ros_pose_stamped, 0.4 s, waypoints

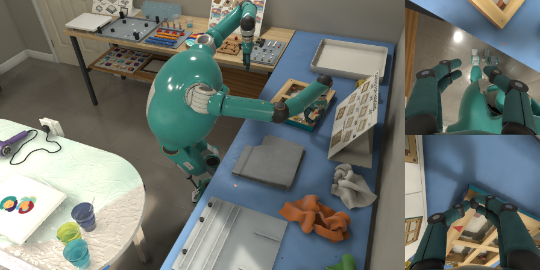R 607 -106 866, -8 5 -100, -100 3 8, 7, tips 0 -12 145, 12 12 146, -12 13 147. L 293 137 1052, 0 1 -100, -1 -100 -1, 40, tips 0 29 146, 12 -28 147, -12 -28 147. Base. Camera 151 -1478 2027, -6 74 -67, 100 2 -7
right_pose: {position: {x: 0.6071, y: -0.1063, z: 0.8664}, orientation: {x: 0.694, y: -0.719, z: -0.046, w: 0.009}}
right_gripper: {position: 0.0072}
right_thumb: {thumb_x: 0.0000, thumb_y: -0.0120, thumb_z: 0.1452}
right_index: {index_x: 0.0115, index_y: 0.0117, index_z: 0.1462}
right_middle: {middle_x: -0.0115, middle_y: 0.0130, middle_z: 0.1466}
left_pose: {position: {x: 0.2933, y: 0.1374, z: 1.0522}, orientation: {x: -1.000, y: 0.004, z: -0.002, w: 0.003}}
left_gripper: {position: 0.0399}
left_thumb: {thumb_x: 0.0000, thumb_y: 0.0291, thumb_z: 0.1457}
left_index: {index_x: 0.0115, index_y: -0.0279, index_z: 0.1466}
left_middle: {middle_x: -0.0115, middle_y: -0.0279, middle_z: 0.1466}
base: {forward: 0.0000, left: 0.0000, turn_left: 0.000}

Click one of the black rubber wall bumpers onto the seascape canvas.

right_pose: {position: {x: 0.6069, y: -0.1037, z: 0.8609}, orientation: {x: 0.690, y: -0.722, z: -0.046, w: 0.009}}
right_gripper: {position: 0.0000}
right_thumb: {thumb_x: 0.0000, thumb_y: -0.0017, thumb_z: 0.1407}
right_index: {index_x: 0.0115, index_y: 0.0038, index_z: 0.1431}
right_middle: {middle_x: -0.0115, middle_y: 0.0031, middle_z: 0.1427}
left_pose: {position: {x: 0.2934, y: 0.1375, z: 1.0522}, orientation: {x: -1.000, y: 0.004, z: -0.002, w: 0.003}}
left_gripper: {position: 0.0404}
left_thumb: {thumb_x: 0.0000, thumb_y: 0.0290, thumb_z: 0.1457}
left_index: {index_x: 0.0115, index_y: -0.0276, index_z: 0.1470}
left_middle: {middle_x: -0.0115, middle_y: -0.0276, middle_z: 0.1470}
base: {forward: -0.0001, left: 0.0000, turn_left: 0.000}
